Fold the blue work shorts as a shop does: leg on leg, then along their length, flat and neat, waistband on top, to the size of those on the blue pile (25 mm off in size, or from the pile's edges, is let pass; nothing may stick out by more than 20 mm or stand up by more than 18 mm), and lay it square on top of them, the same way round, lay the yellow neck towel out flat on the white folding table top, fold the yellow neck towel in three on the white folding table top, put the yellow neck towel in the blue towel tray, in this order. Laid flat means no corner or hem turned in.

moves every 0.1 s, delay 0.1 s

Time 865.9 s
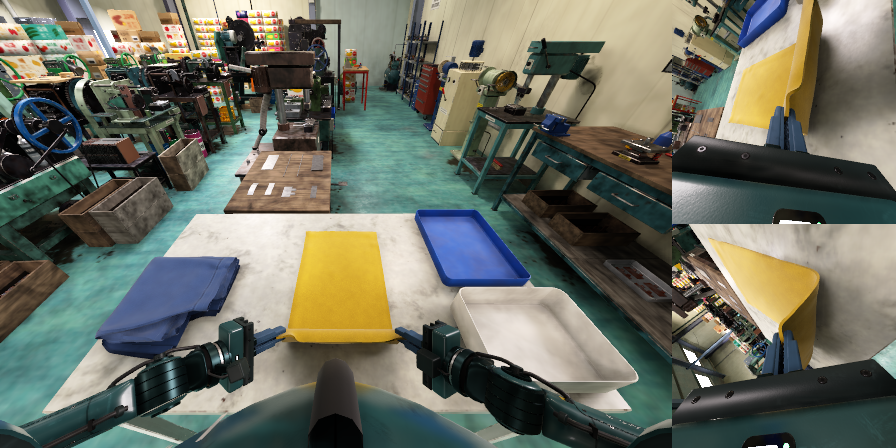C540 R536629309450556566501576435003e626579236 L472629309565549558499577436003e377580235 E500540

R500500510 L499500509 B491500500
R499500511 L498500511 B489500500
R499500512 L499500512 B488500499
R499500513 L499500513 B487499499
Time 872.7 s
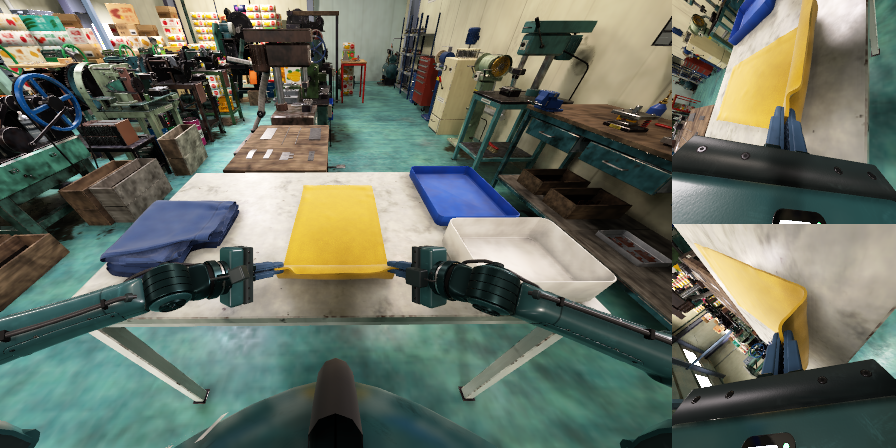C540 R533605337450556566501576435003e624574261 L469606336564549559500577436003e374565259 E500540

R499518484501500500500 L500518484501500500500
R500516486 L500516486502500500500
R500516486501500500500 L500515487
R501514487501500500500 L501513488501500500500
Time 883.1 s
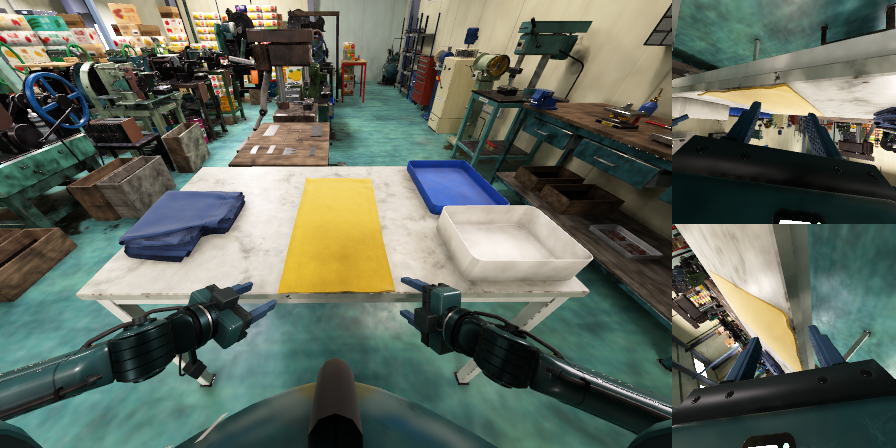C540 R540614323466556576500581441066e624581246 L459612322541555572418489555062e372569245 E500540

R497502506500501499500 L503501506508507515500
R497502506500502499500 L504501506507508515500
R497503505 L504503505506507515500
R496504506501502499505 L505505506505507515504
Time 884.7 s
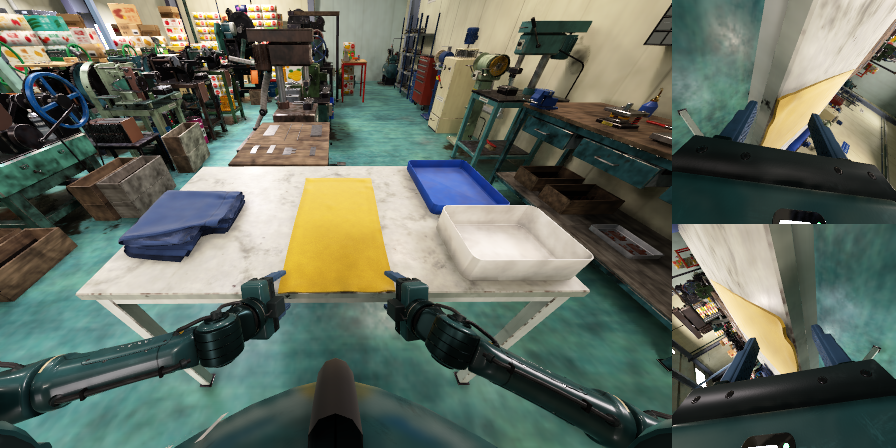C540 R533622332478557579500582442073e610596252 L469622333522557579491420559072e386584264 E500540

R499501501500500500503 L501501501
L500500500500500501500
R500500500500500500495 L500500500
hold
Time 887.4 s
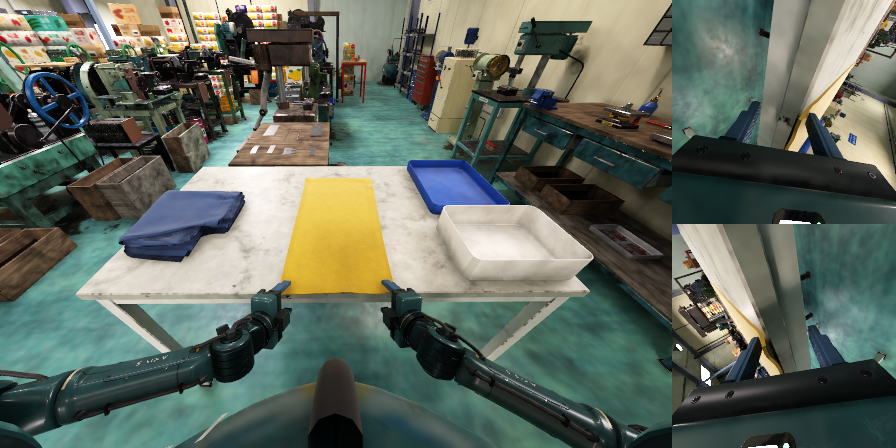C540 R532631333479552583500585447065e608599248 L469631333520551583500415552064e389589261 E500540

R500501490505500500495 L499501490506500500496
R500501491505501500500 L499500491506500500500
R500502492505501500500 L500500493505500500500
R500501495 L500500496
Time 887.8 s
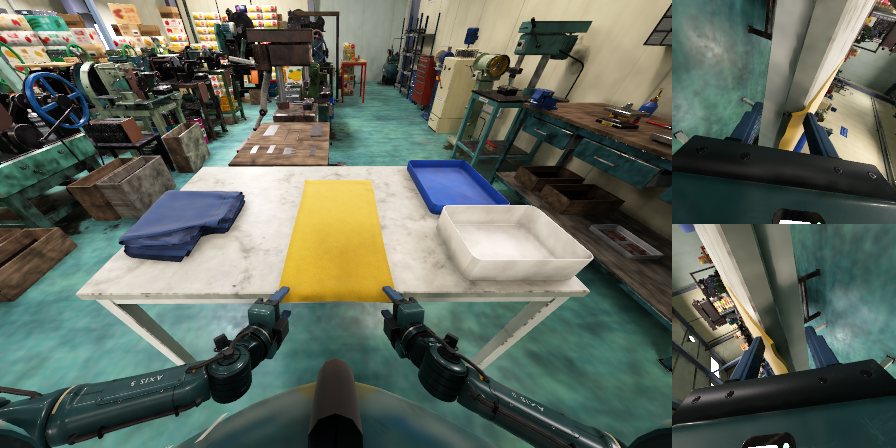C540 R532630330478545587500589454057e608600242 L469630330520544587500411545057e388590257 E500540

hold
hold
hold
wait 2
R501501500500500500492 L500500500501500500492
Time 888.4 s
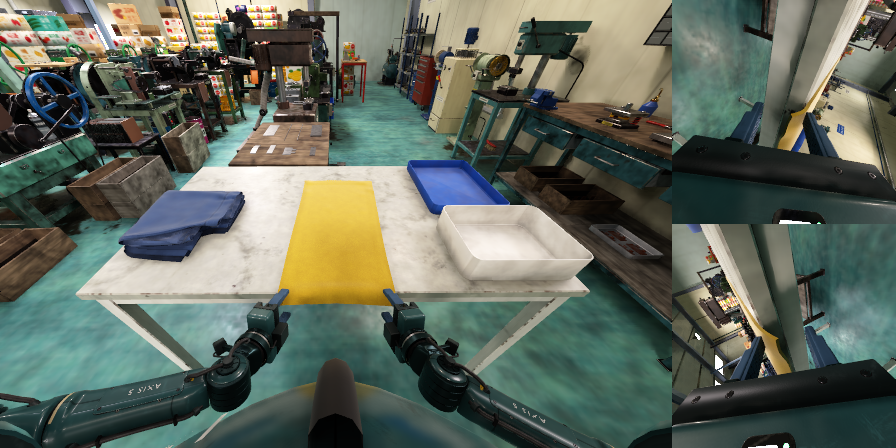C540 R532630328479542589500591458056e607601240 L469630329520541589501409542056e388591256 E500540

R500499501504500500500 L500498501504500500500
R500498502508500500487 L500497502508500500486
R500497502509500500500 L500497502510500500500e502503497
R500497503510500500492 L500497503510500500492
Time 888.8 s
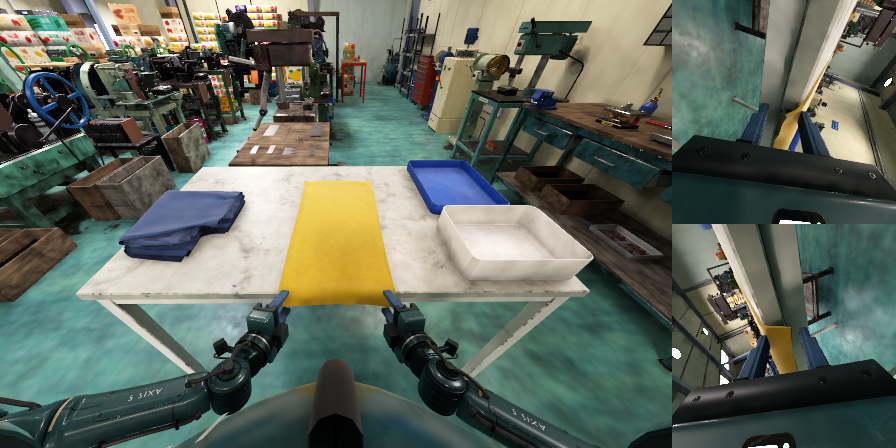C540 R532630329479535591500594465042e607602239 L469629330520534592501406535042e389592255 E500540

R499494503510500500500 L500494503510500500500
R500495502510500500491 L500495502510500500491
R500494502509500500500 L500494501508500500500
R500495500506500500490 L500494500506500500490
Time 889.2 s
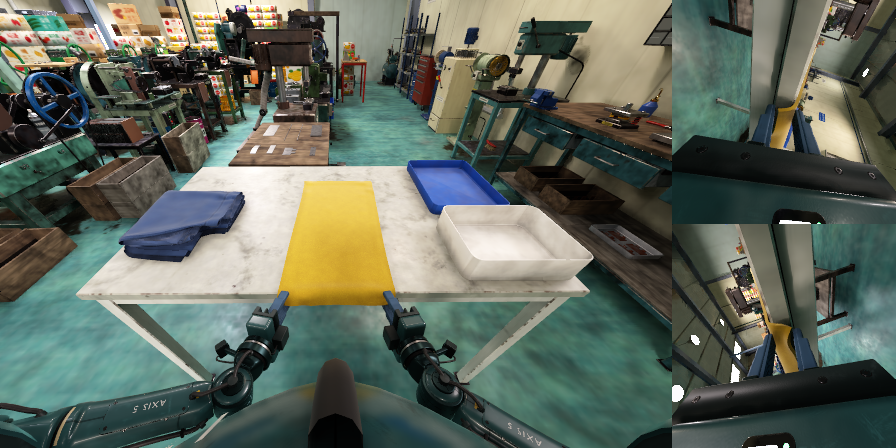C540 R532628330479523595500597477026e604603235 L469627330520522595501403522025e390593254 E500540

R500494500505500500500 L500494500505500500500
R500495499505500500491 L500495500505500500491
R501496499505500500500 L501496499505500500500
R501497499504500500500 L501496499505500499500
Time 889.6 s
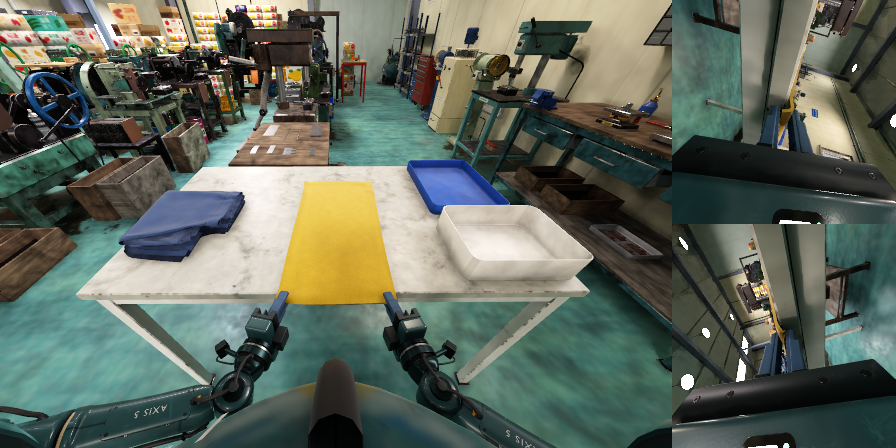C540 R532625330479514597500599486007e603604233 L469624330520513597501401513013e390594253 E500540

hold
R500499500501500500500
R500500500 L500500500500500500504
R500500500500500500497 L500500500500500500490
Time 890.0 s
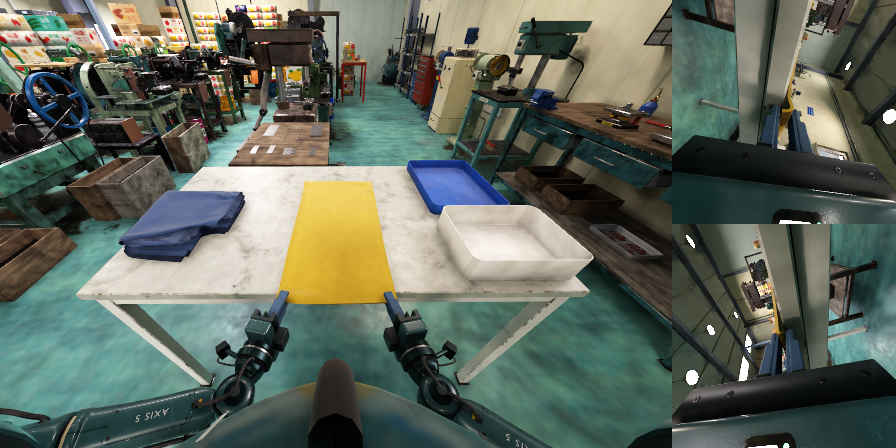C540 R532625329479511597500599489007e603604232 L469624330520510597500401510014e391595253 E500540

hold
R500500500500500500503 L500500500500500500495
hold
R500501500500500500497
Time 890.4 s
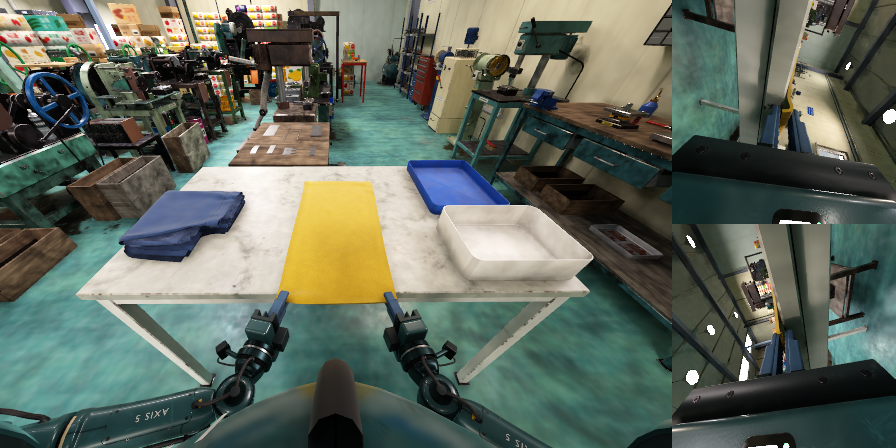C540 R532624329479511597500599489006e603604232 L469624330520510597500401510013e391595253 E500540

hold
R500500500
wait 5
L499500500502500501509
L499500500504500501514
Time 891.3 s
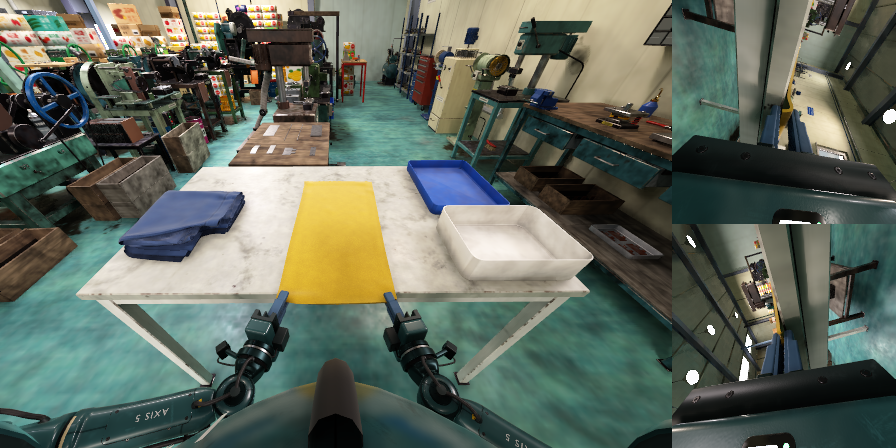C540 R532625329479511597500599489004e603604232 L469624330520510597500401510013e391595253 E500540

L500500499505500500510
L500499499505500500510
L500500500505500500500
L500500500505500500521
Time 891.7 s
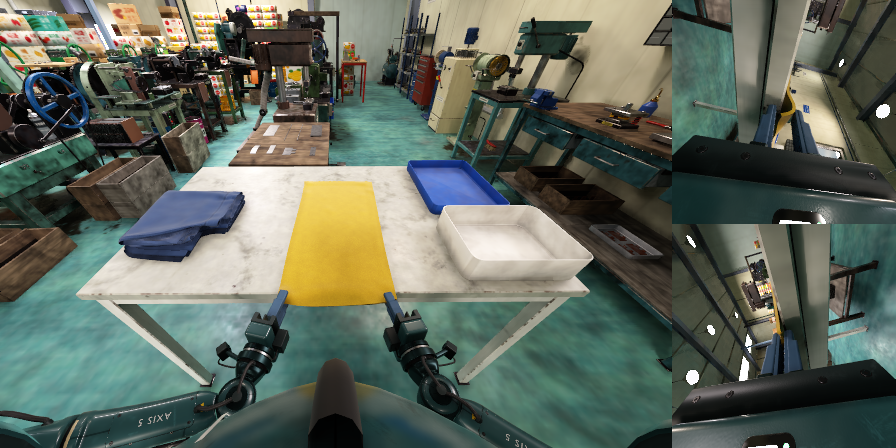C540 R532625330479511597500599489004e603604232 L469623330520504598501400504025e391595252 E500540

L500500500505500500500
L500499500504500500500
hold
L501500500501500500500
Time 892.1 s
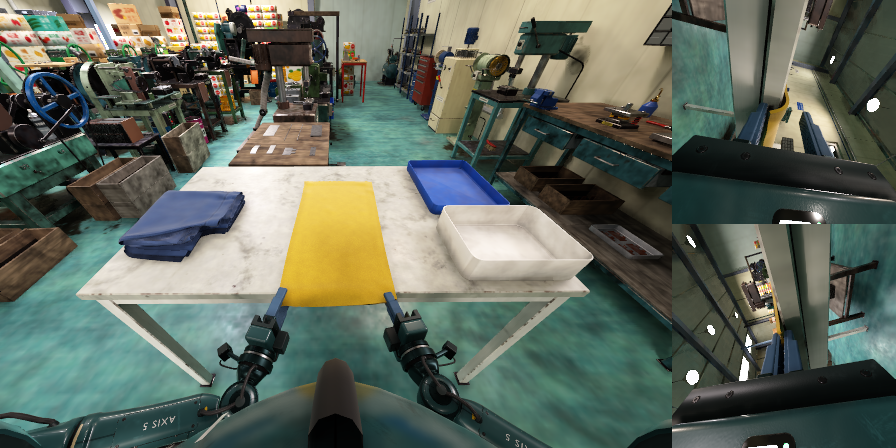C540 R532625329479511597500599489004e603604232 L469623330520497598501400497046e392596252 E500540

hold
hold
L499499498500500500497
L499497497501500500504
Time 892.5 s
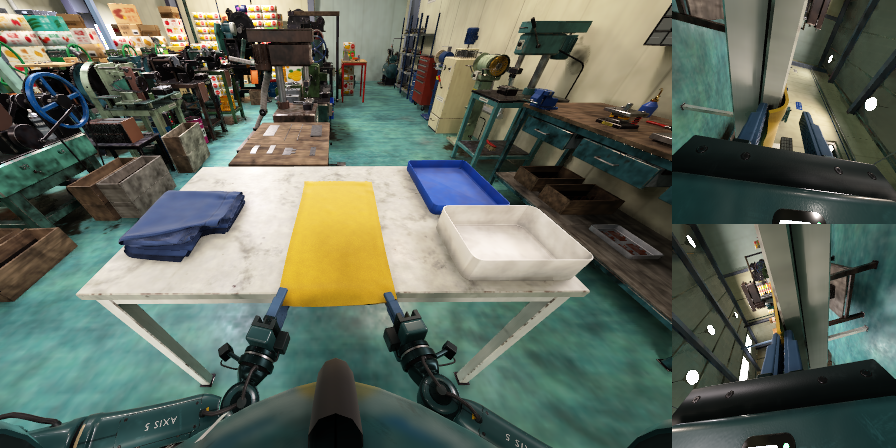C540 R532625329479511597500599489004e603604232 L469623330520496598501400496046e393597252 E500540

L500497496
L500498496501500500495
L500498496
L500498496501500500495
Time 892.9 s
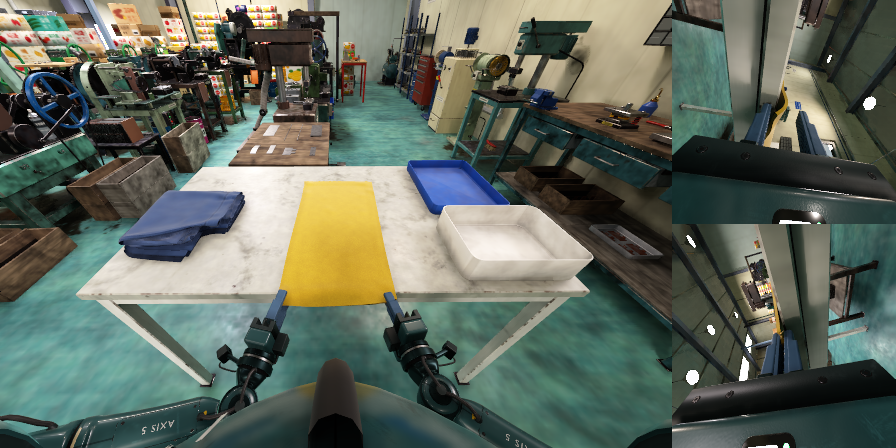C540 R532625329479511597500599489004e603604232 L469622328520495598501400495035e392596251 E500540

L500499497
L500500497500500500494
L500500498
L500500498499500500494
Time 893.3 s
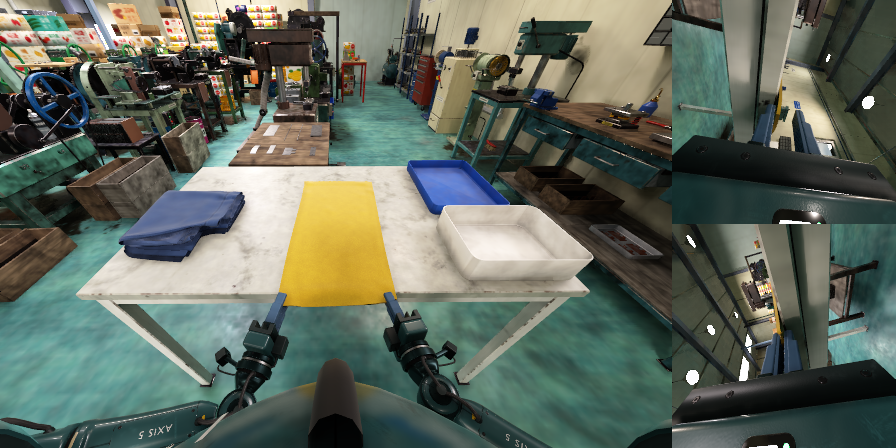C540 R532625330479511597500599489004e603604232 L469622327520494598501400494026e392596251 E500540

hold
L500500499499500500500
hold
hold
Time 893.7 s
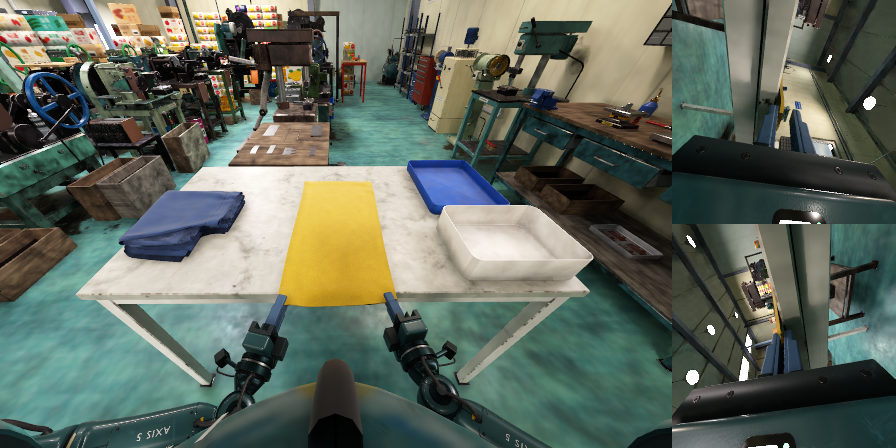C540 R532625330479511597500599489004e603604232 L469622326520495598501400495018e392596250 E500540

hold
L500501503499500500500
L500501505498500500503
L500501507497500500500
L500501506497500500493
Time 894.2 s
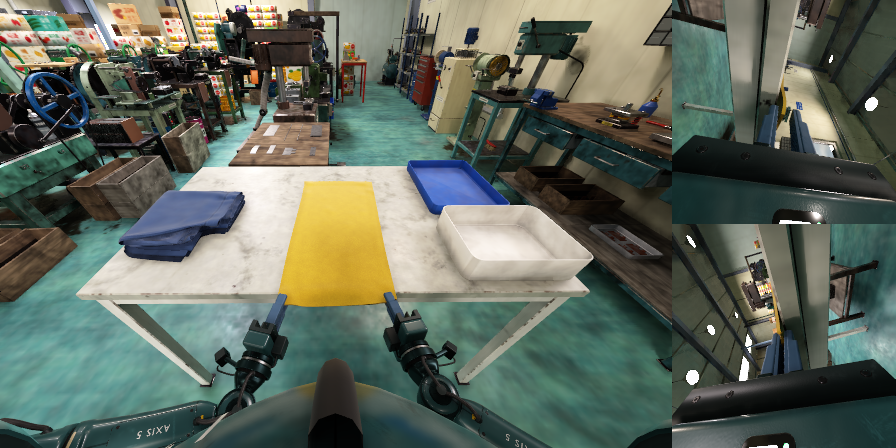C540 R532625330479511597500599489004e603604232 L469622327520497598501400497018e392596251 E500540

hold
L500501501499500500489
L500502500498500500500
hold
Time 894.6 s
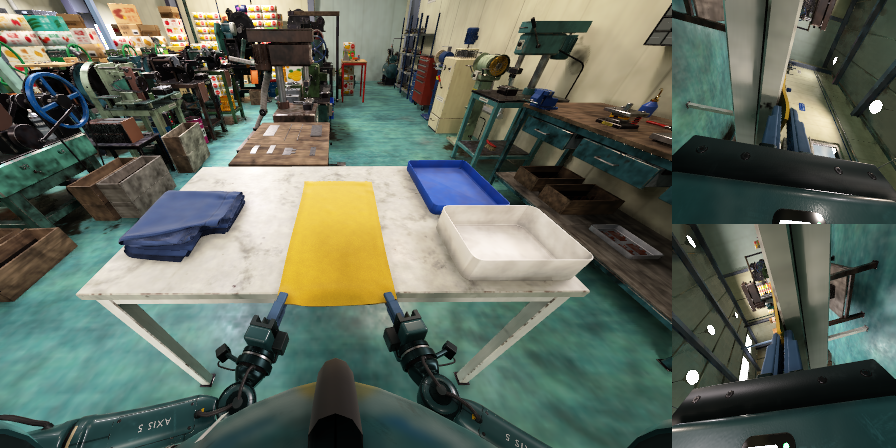C540 R532625329479511597500599489004e603604232 L469622329520500598501400500010e392596251 E500540

L500501501
L500501501499500500496
L500502500
L500502499499500500500
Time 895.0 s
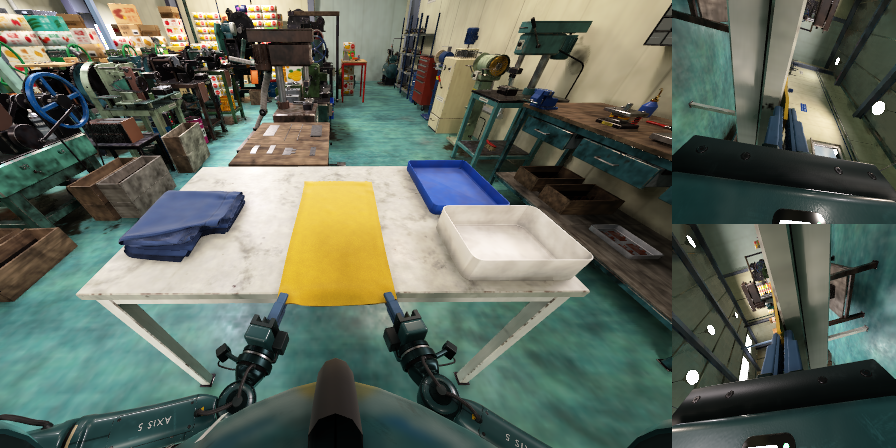C540 R532625329479511597500599489004e603604232 L469623329520502598501400502004e391596252 E500540

hold
hold
hold
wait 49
R500494501495500500500 L499494502494499500500
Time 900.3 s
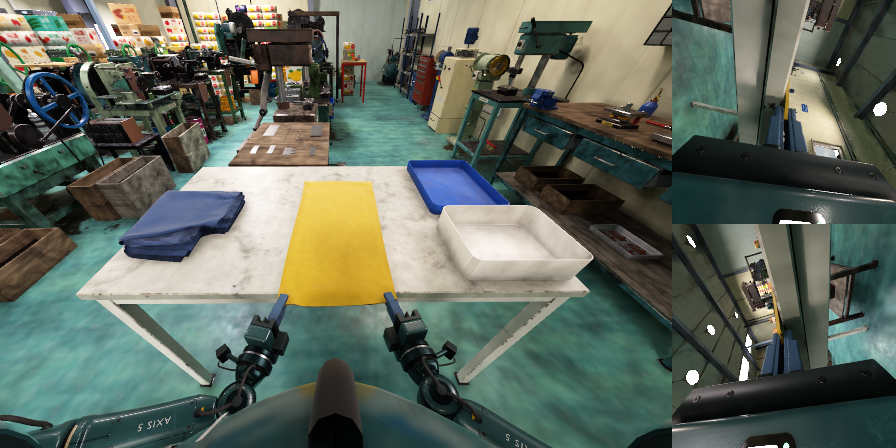C540 R532625330479511597500599489004e603604232 L469623329520503598501400503004e391596251 E500540

R500487501491500500500e509493510 L499487503488499500500e491489507
R500481501489500500500 L500481503485500500500
R500480500489500500500 L500480502485501500500
R500480499488500500500 L500480501486500500500
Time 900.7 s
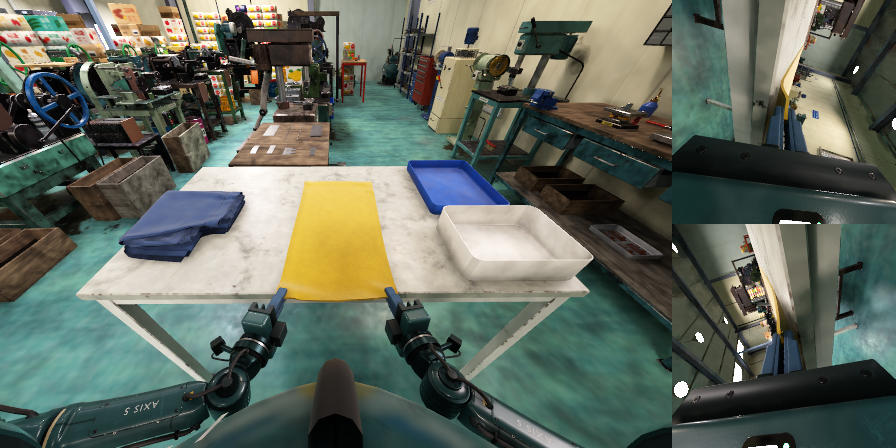C540 R532619330479522595500597477004e606602236 L469618330520519596501402519004e389592253 E500540

R500481499488500500500 L499480501486500500500
R500484500488500500500 L500483501486500500500
R500486501487500500500 L500485502486500500500
R500487502486500500500 L501488503486500500500
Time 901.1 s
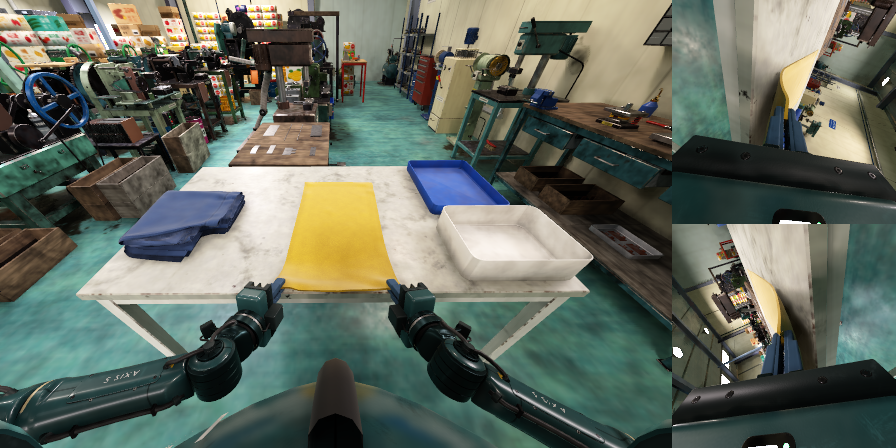C540 R532612330479538590500592461004e609599243 L468610330520537591501408538004e386587258 E500540

R501487503486500500500 L501488504486500500500
R500488503487500500500 L500488502487500500500
R499488502487500500500 L500488501487500500500
R499486502486500500500 L499487501486500500500
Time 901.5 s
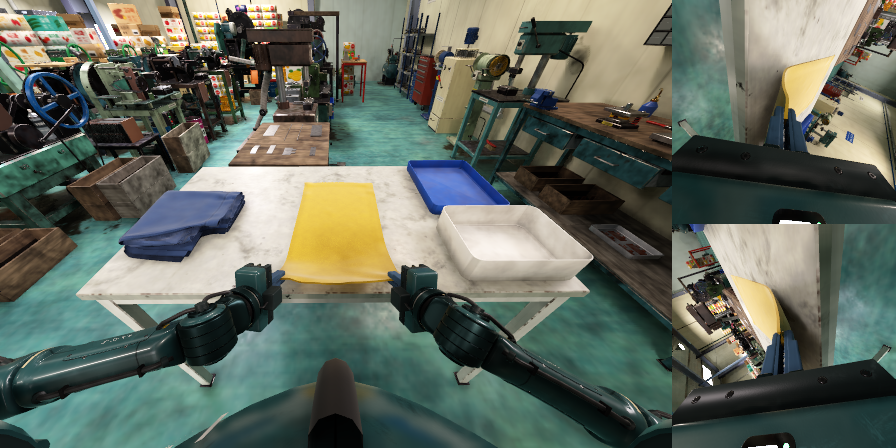C540 R532606331479554581500583444003e609597253 L469605331520554582501416555004e386582265 E500540

R500484501486500500500 L500485501486500500500
R500482500486500500500 L500483500486500500500
R500480499485500500500 L500480500486500500500
R499478499485500500500 L500476500485500500500
